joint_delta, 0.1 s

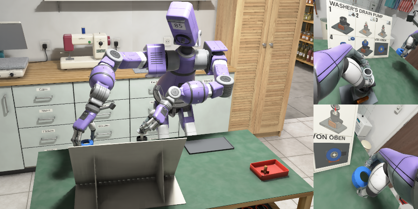R joints -37 124 38 57 -93 48 -122, 601 -587 958, 0 0 -100, 62 -78 0, 52, tips 16 13 124, 24 81 125, 6 79 125, -10 43 56. L joints 106 -7 -90 79 34 -46 116, 511 -321 967, -7 -74 -67, -100 9 0, 18, tips 15 -28 124, 24 -61 125, 6 -62 126, -10 -42 58. Torso joints 402. Base. Camera 1861 -552 1650, -90 20 -38, 20 98 2

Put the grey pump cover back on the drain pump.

R500500500501499500501485t501513499i500494499m500494498r500500500 L504481486478513483479485t501492498i500504499m501505498r500500500
